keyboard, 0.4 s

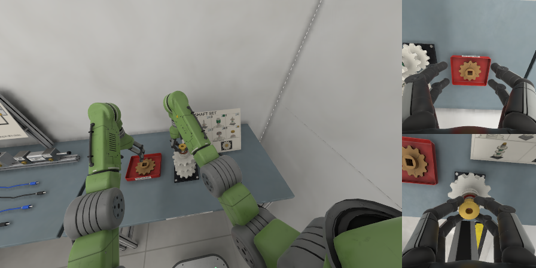R -94 514 456, 0 100 0, 96 0 27, 17, tips 19 -16 147, 18 17 146, -18 17 146, -18 -17 146. L -335 522 391, 1 100 -1, -99 1 -17, 80, tips 18 48 146, 18 -48 147, -18 -47 146, -18 48 146. Base. Camera 761, 0 68 73, 100 0 0

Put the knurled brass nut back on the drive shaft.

R> d1 x15
